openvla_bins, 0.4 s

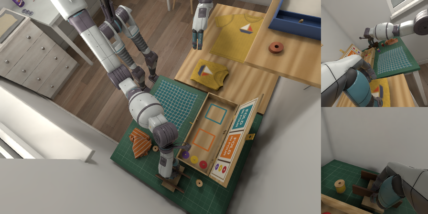R 79 315 756, 46 45 76, -50 84 -20, 0, tips 21 49 152, 29 68 154, 5 70 154. L 196 -352 803, 16 41 90, 17 -91 38, 56, tips 21 -20 153, 30 -96 155, 6 -96 154. Base. Camera 1666, -17 -33 -93

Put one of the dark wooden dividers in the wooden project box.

124 108 86 128 128 128 0 128 128 128 128 128 128 128 128 128 128 128 128 128 128 128 120 128 128 128 128 128 128 128 128 128 128 128 128
